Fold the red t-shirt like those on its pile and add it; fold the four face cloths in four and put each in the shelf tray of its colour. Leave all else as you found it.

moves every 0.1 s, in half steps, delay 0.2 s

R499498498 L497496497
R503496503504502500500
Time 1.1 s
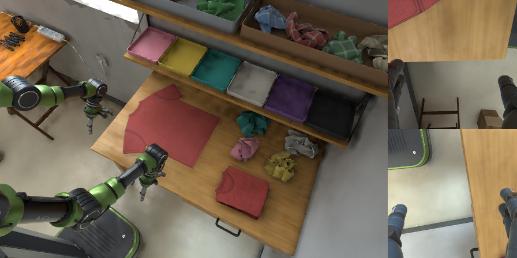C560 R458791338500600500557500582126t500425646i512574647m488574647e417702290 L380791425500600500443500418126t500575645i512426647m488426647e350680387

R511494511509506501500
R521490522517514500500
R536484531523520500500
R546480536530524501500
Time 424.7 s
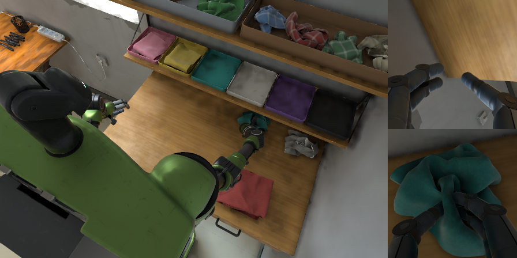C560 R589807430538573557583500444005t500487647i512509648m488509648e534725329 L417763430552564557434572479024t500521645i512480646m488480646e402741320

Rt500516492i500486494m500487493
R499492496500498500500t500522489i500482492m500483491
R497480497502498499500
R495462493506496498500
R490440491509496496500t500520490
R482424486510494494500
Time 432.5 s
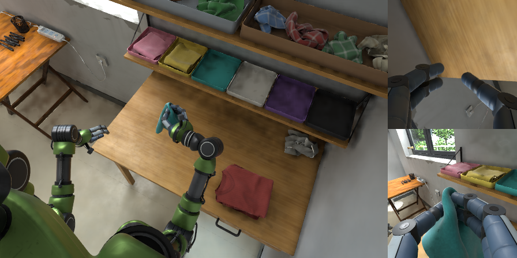C560 R484703386465517592593501536000t500489646i512506647m488505647e491739273 L398763393552564557434572479024t500521645i512480646m488480646e382741283

hold
hold
hold
hold
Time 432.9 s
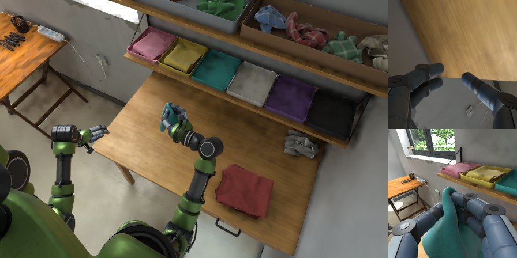C560 R484703386465517592593501536000t500489646i512506647m488505647e491739273 L398763393552564557434572479024t500521645i512480646m488480646e382741283

hold
hold
hold
hold
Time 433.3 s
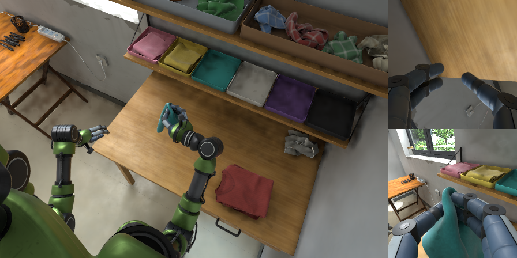C560 R484703386465517592593501536000t500489646i512506647m488505647e491739273 L398763393552564557434572479024t500521645i512480646m488480646e382741283

hold
hold
hold
hold
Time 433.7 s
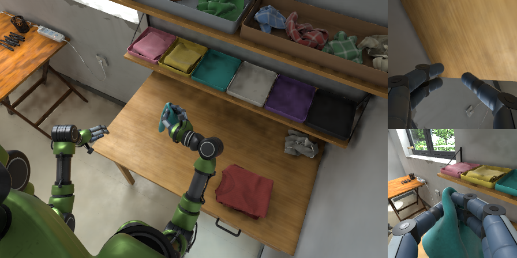C560 R484703386465517592593501536000t500489646i512506647m488505647e491739273 L398763393552564557434572479024t500521645i512480646m488480646e382741283

hold
hold
hold
hold
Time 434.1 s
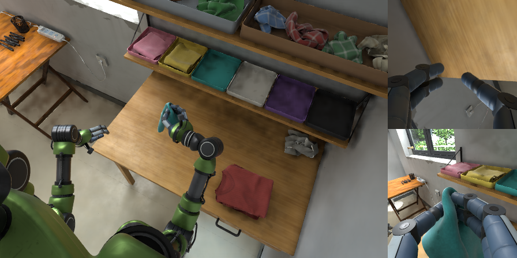C560 R484703386465517592593501536000t500489646i512506647m488505647e491739273 L398763393552564557434572479024t500521645i512480646m488480646e382741283

hold
hold
hold
hold
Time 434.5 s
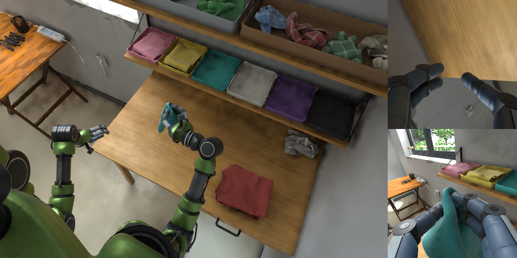C560 R484703386465517592593501536000t500489646i512506647m488505647e491739273 L398763393552564557434572479024t500521645i512480646m488480646e382741283

hold
hold
hold
hold
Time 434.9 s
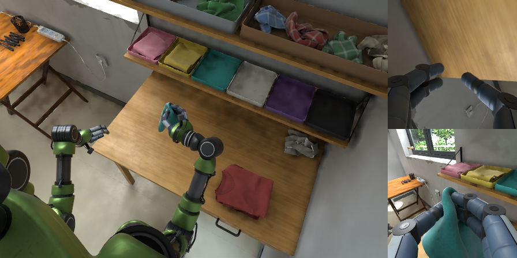C560 R484703386465517592593501536000t500489646i512506647m488505647e491739273 L398763393552564557434572479024t500521645i512480646m488480646e382741283

hold
hold
hold
hold
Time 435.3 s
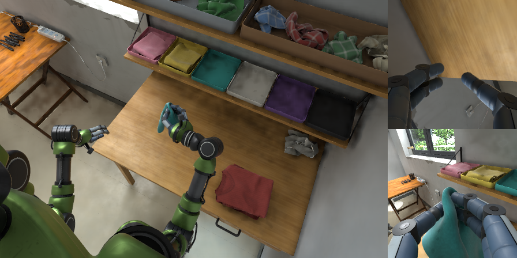C560 R484703386465517592593501536000t500489646i512506647m488505647e491739273 L398763393552564557434572479024t500521645i512480646m488480646e382741283

hold
hold
hold
hold
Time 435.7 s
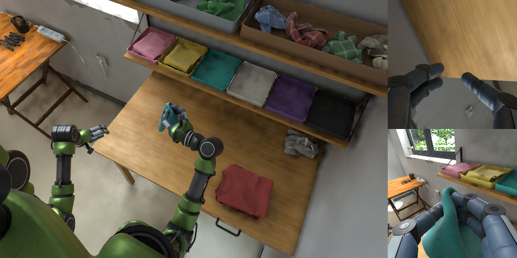C560 R484703386465517592593501536000t500489646i512506647m488505647e491739273 L398763393552564557434572479024t500521645i512480646m488480646e382741283

hold
L504498499497498493500t500504500i500496500m500496500
L508496499494494485500
L515494499491488476500t500503500
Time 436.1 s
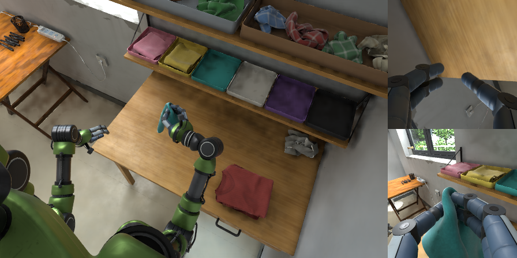C560 R484703386465517592593501536000t500489646i512506647m488505647e491739273 L398763393552564557434572479024t500521645i512480646m488480646e382741283

L521492498488484468500
L525492497484482463500
L526492496482482460500
L528492496482484460500
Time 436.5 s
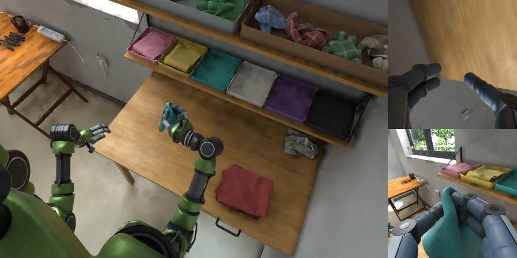C560 R484703386465517592593501536000t500489646i512506647m488505647e491739273 L400763393556560557444578472032t500525645i512476646m488476646e383742284

L528490496484484459500
L528490496484482459500
L530490495484482459500
L529492493484482459500
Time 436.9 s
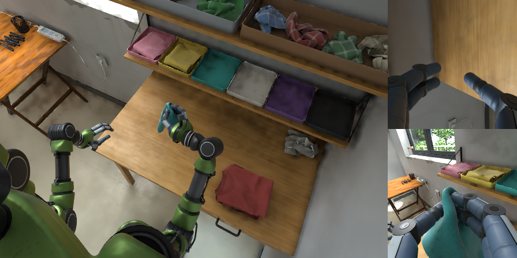C560 R484703386465517592593501536000t500489646i512506647m488505647e491739273 L405761393563552557467585459032t500525645i512476646m488476646e383742285

L529490493484482459500
L529490493484482459500
L532490494482484460500
L532490494480486460500
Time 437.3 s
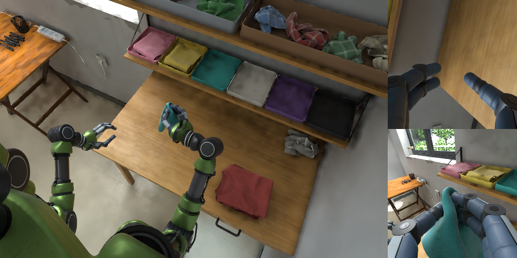C560 R484703386465517592593501536000t500489646i512506647m488505647e491739273 L410760392568542560493585449032t500525645i512476646m488476646e384742284

L534490493479488461500
L533490491475494463500
L533488491472498466500
L534488493470502467500
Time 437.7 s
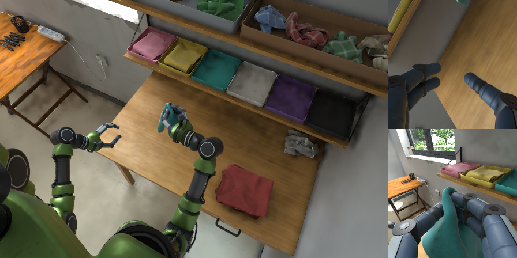C560 R484703386465517592593501536000t500489646i512506647m488505647e491739273 L416758392571533563518578440032t500525645i512476646m488476646e384741283

L536488493468504467500
L538488492467504465500
L537488490467504465500
L537488490467504465500
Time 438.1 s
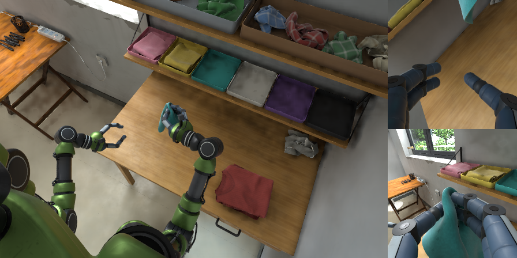C560 R484703386465517592593501536000t500489646i512506647m488505647e491739273 L422756390577528558532561428032t500525645i512476646m488476646e384742286

L539488489467504465500
L541488489467504465500
L541488489467502465500
L541486489467502465500
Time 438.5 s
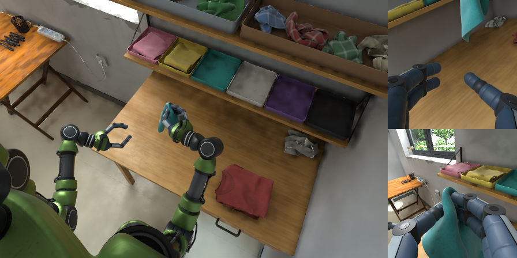C560 R484703386465517592593501536000t500489646i512506647m488505647e491739273 L429754389583523551541538417032t500525645i512476646m488476646e383742289

L541486489470502467500
L534488489474504471500
L526492490481502477500
L516494492489502487500
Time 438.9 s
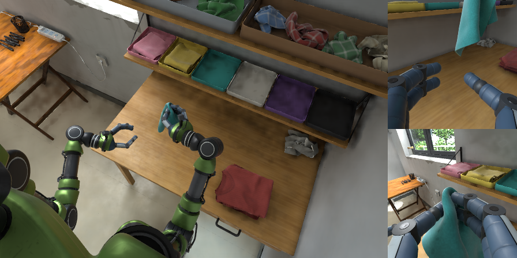C560 R484703386465517592593501536000t500489646i512506647m488505647e491739273 L436752387587515547545513412032t500525645i512476646m488476646e382743291

L507496495
L501498497
L499500498499500498500
hold
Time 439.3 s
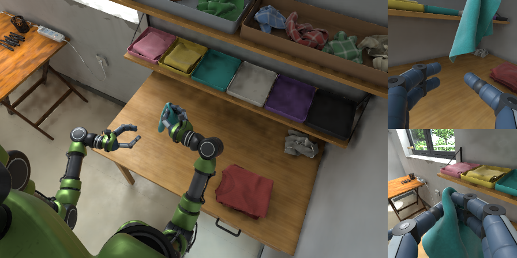C560 R484703386465517592593501536000t500489646i512506647m488505647e491739273 L440751386589511544545500410032t500525645i512476646m488476646e382743291

hold
hold
R502496499500498500500 L504500500502502499500
R504496499500496500500 L510502503503502497500
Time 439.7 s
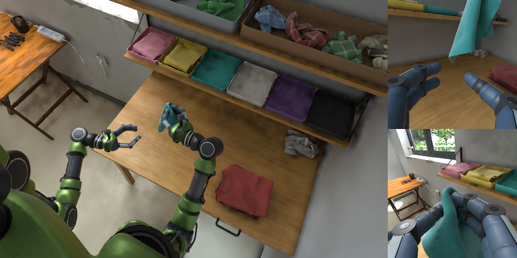C560 R484703386465517592593501536000t500489646i512506647m488505647e491739273 L440751386589510544545500410032t500525645i512476646m488476646e382743291

R508494499500492500500 L518506508503504492500
R511492500502490499500 L523510510503506490500
R513490501502490499500 L526512511504508488500
R513492501502488499500 L527514513504508488500
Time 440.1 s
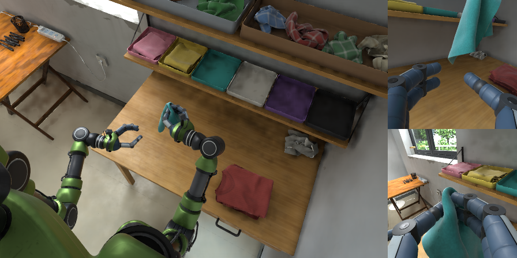C560 R485702386462517591592501538000t500489646i512506647m488505647e492739275 L442751387590507543543500410032t500525645i512476646m488476646e382743292

R513492501500488500500 L527514513504508488500
R511492500500488500500 L527514513505508490500
R511490500500488500500 L526514511506508489500
R511490502500488500500 L526514511506508487500
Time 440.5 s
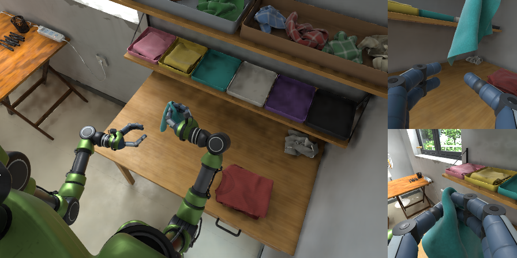C560 R487701386456517588590500544000t500488646i512506647m488504647e494737278 L446754390592500539539499408032t500525645i512476646m488476646e382743298

R513490501500488500500 L527514513504508488500
R511490502503490501500i500485493 L528512513504508488500
R511490500502490499500 L527512513505508490500
R511492500502488499500 L527514513505508490500
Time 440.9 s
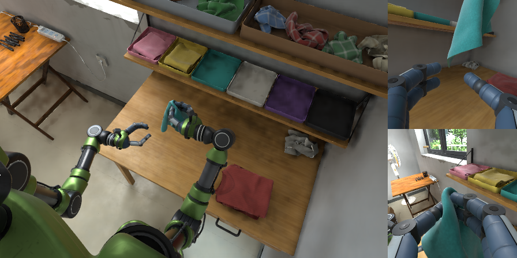C560 R489700387450517585586500551000t500489646i512506647m488504647e497735282 L451756392594492534534499406032t500525645i512476646m488476646e383743305

R511490500500488500500 L527514515504508488500
R513492501500488500500 L527514515504508488500
R511490502500488500500 L528514513506508487500
R511490502500488500500 L527512513506506489500
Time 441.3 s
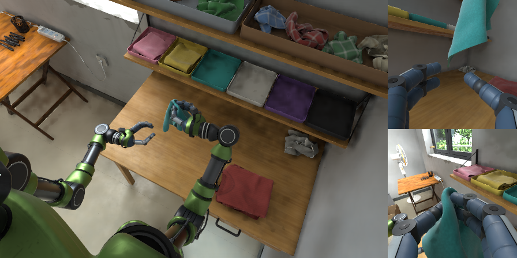C560 R491698387445516582583500556000t500488646i512506647m488504646e500733286 L456759395594484529530499404032t500525645i512476646m488476646e384742312

R509492501 L523510510505506490500
R508494499502492499500 L517506506
L510504503500502496500
hold
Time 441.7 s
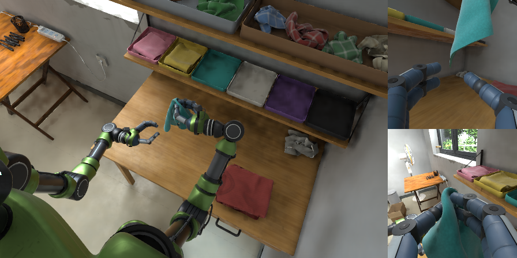C560 R493697388440516578579500561000t500488646i512505647m488504646e503731289 L460761397594477525526500403032t500525645i512476646m488476646e386740321

R499498496500500500500
hold
hold
R499498498
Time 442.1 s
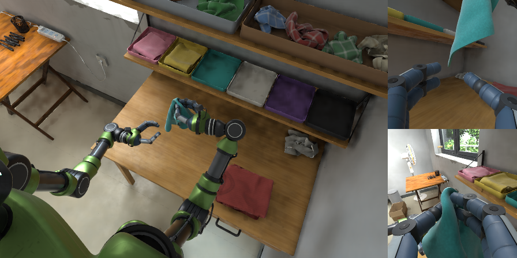C560 R493697388439516577578500562000t500488646i512505647m488504646e504730290 L461761397594476525525500403032t500525645i512476646m488476646e387740323

hold
hold
L506498500501500497500
L515498501502500495500
L527498504503498492500
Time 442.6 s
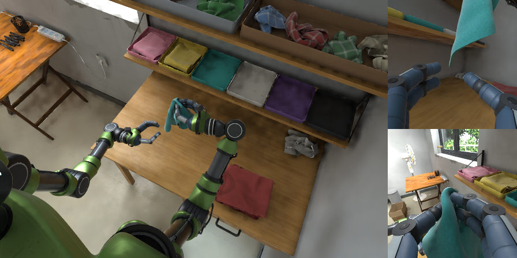C560 R493697388439516577578500562000t500488646i512505647m488504646e504730290 L461761397594476525525500403032t500525645i512476646m488476646e387740323

L536500505504498488500
L542498508505498485500
L543498507505498485500
L542494509503496486500
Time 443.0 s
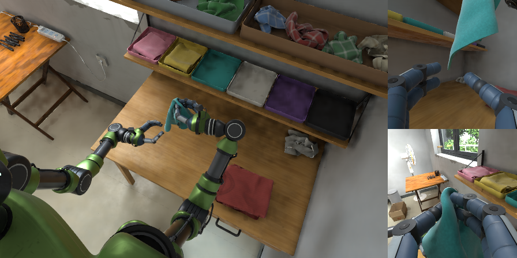C560 R493697388439516577578500562000t500488646i512505647m488504646e504730290 L466761398592470525526500403032t500525645i512476646m488476646e389739326

L542494508504496488500
L542490508
L542488508
L540482508
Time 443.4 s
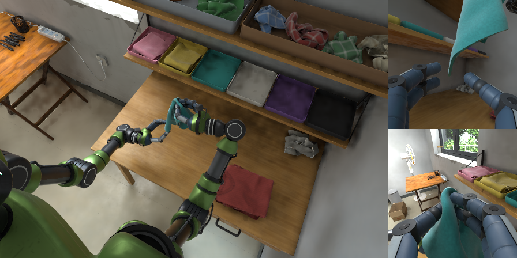C560 R493697388439516577578500562000t500488646i512505647m488504646e504730290 L473760400589462526528500404032t500525645i512476646m488476646e393736333

L538480509
L531482507
L524484506
hold
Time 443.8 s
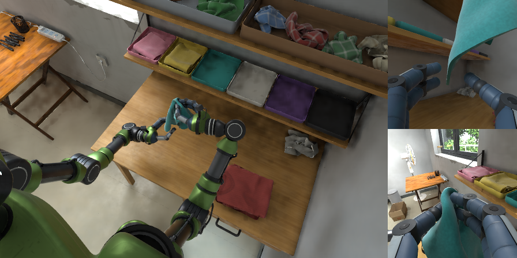C560 R493697388439516577578500562000t500488646i512505647m488504646e504730290 L480758402589461526528500404032t500525645i512476646m488476646e397734336

hold
L499496498499500498500
hold
hold
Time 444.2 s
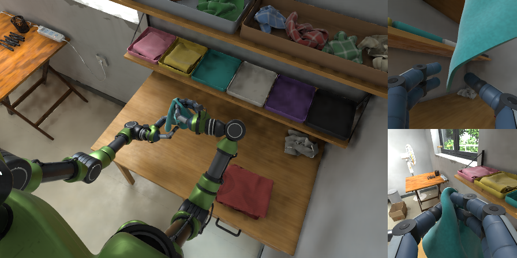C560 R493697388439516577578500562000t500488646i512505647m488504646e504730290 L483757403589461526528500404032t500525645i512476646m488476646e398734337

hold
hold
hold
hold
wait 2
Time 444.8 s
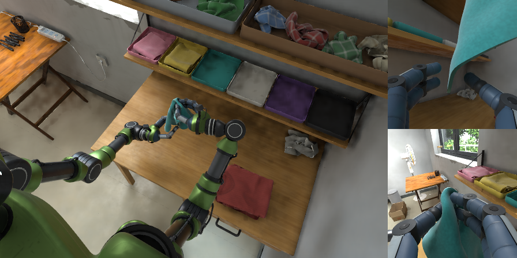C560 R493697388439516577578500562000t500488646i512505647m488504646e504730290 L483756403588461526528500404032t500525645i512476646m488476646e398733337

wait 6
Lt500495500i500504500m500504500
hold
Li500504500
Lt500495500i500504500m500504500
Li500504500m500504500
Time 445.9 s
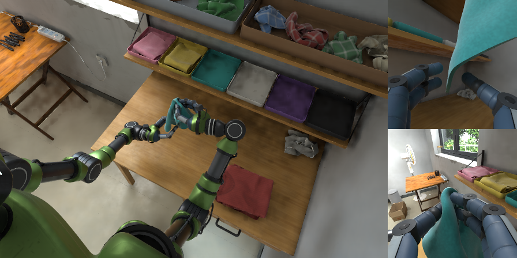C560 R493697388439516577578500562000t500488646i512505647m488504646e504730290 L483756403588461526528500404025t500521645i512479646m488479646e398733337

Lt500496500i500504500m500504500
Lt500495500i500504500m500504500
Li500504500m500504500
Lt500495500i500504500m500504500
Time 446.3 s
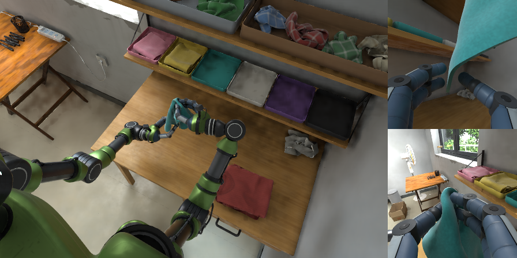C560 R493697388439516577578500562000t500488646i512505647m488504646e504730290 L483756403588461526528500404016t500516645i512484646m488483646e398733337

Lt500495500i500504500m500504500
Lt500495500i500504500m500504500
Lt500495500i500504500m500504500
Lt500495500i500505500m500504500
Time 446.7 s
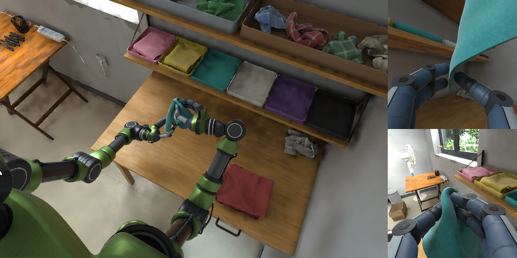C560 R493697388439516577578500562000t500488646i512505647m488504646e504730290 L483756403588461526528500404005t500510645i512488646m488488646e398733337

Lt500495500i500505500m500504500
Lt500494500i500505500m500505500
Lt500498499i500507499m500506499
Li500508499m500507499
Li500509499m500508499
Lm500508499
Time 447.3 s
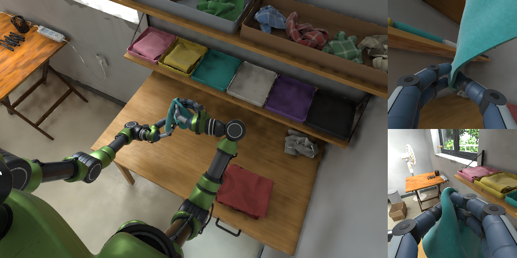C560 R493697388439516577578500562000t500488646i512505647m488504646e504730290 L483756403588461526528500404000t500507647i512491648m488490648e398733337

Lt500495498i500505498m500503498
Lt500489496i500509496m500507497
Lt500483492i500513493m500511494
Lt500480490i500516492m500514493
hold
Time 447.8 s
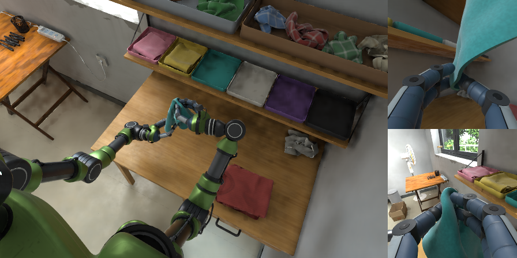C560 R493697388439516577578500562000t500488646i512505647m488504646e504730290 L483756403588461526528500404000t500510647i512495649m488493648e398733337

hold
hold
hold
R503500497500502500500 L497492497506500504500
R509500496500504500500 L491482499511498511500
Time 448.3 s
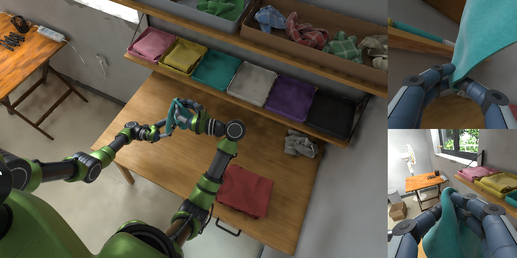C560 R493697388439516577578500562000t500488646i512505647m488504646e504730290 L483756403588461526528500404000t500508646i512496648m488494647e398733337

R519504493500508500500 L485470499519496516500
R525504492500512500500 L481462501526496522500
R529508491500514500500 L478456500529494525500
R527510492498514501500 L479454502529494525500
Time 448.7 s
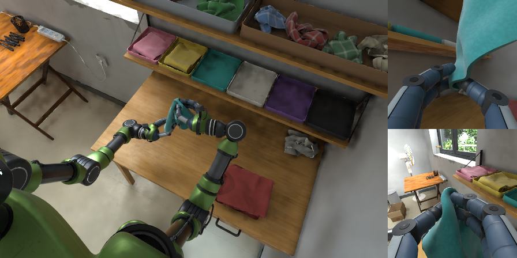C560 R495697388440516579580500561000t500488646i512505647m488504646e504730289 L482754403590464525529506404000t500508646i512496648m488494647e396735334

R525512492498514501500 L481452501531494525500
R525514492499514498500 L482452503531494525500
R525514492499516498500 L483452500531494525500
R522516491499516498500 L482452498531494525500
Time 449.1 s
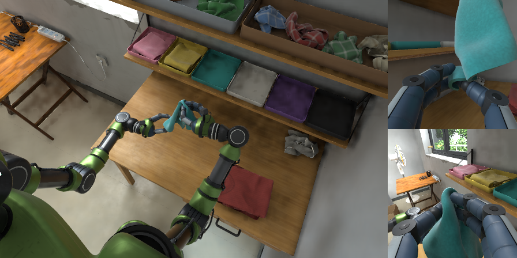C560 R499699387447517583584501554000t500489646i512506647m488504646e504732286 L478747403594474522529526408000t500508646i512496648m488495647e392738328

R520516490498514501500 L483454496531496525500
R522520489498510501500 L483454496533500524500
R524524489497510499500 L484454498534502521500
R524528489497508499500 L485454499535502519500
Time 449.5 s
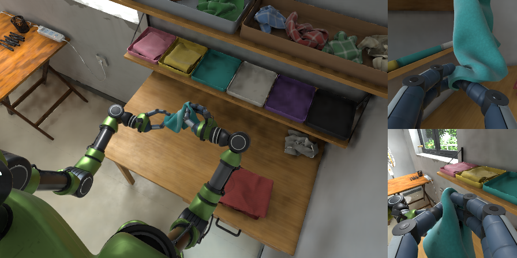C560 R504702386455517587589500546000t500489646i512506647m488504647e503734282 L476740403596484521527547416000t500508646i512496648m488495647e390739324

R520532490497510499500 L486454497535502519500
R518534491497510499500 L486454497535502519500
R516534492497510499500 L487454494535504519500
R512534493499508498500 L487454494535504519500
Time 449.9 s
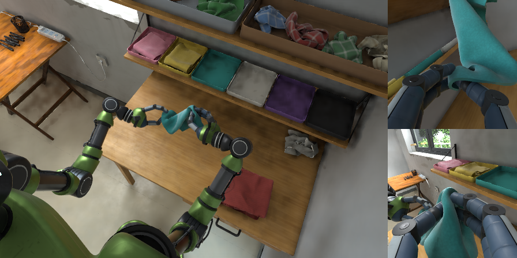C560 R508707385459519589591501541000t500489646i512506647m488504647e502735279 L473733403598492518519566427000t500508646i512496648m488495647e390739324

R508534493497508499500 L490454495536504520500
R502536495497506499500 L490454495536502520500
R500534496497506499500 L491450493535504519500
R497534499497504499500 L493450492536504516500
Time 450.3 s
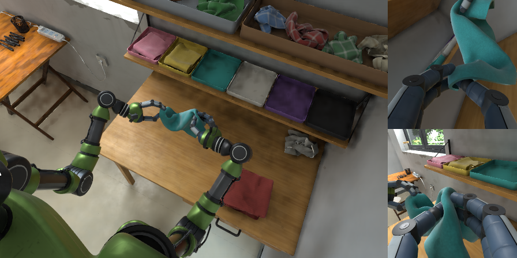C560 R511713384464520591593500537000t500489646i512506647m488505647e500737276 L471725403599500515509581442000t500508646i512496648m488495647e390739326

R497534499 L496448491536506516500
R497534499497502499500 L498448490538506515500
R497534497 L500446489536508516500
R495536498497502499500 L502444489537508513500
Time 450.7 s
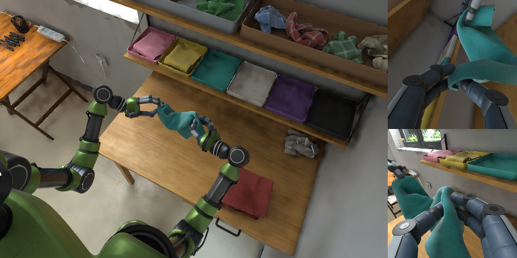C560 R511719384467522592594501534000t500489646i512506647m488505647e498738273 L470717402599507514499592460000t500508646i512496648m488495647e391738329

R496538500497502499500 L504442488537508513500
R494536500 L506442487537508512500
R496530500497502499500 L506448487530506512500
R496524500 L505460490523504508500
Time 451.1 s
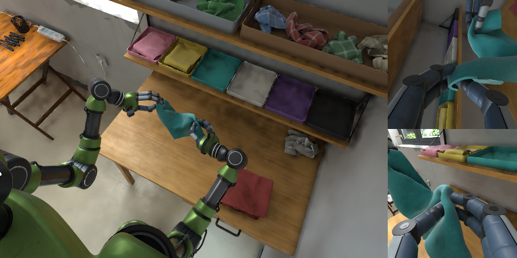C560 R510725384468523592594501533000t500489646i512506647m488505647e496739271 L470708400598513512489598482000t500507646i512496648m488495647e394736332

R497516499 L503476492515502505500
R497508499500502500500
L499496498
hold
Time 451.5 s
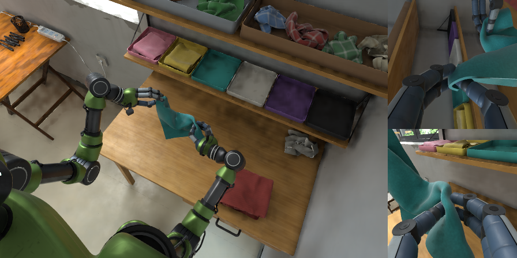C560 R510730384469524592595501532000t500489646i512506647m488505647e495739270 L471701399598517511483599497000t500507646i512496648m488495647e397734336

hold
hold
hold
Rt500516492i500489494m500490494
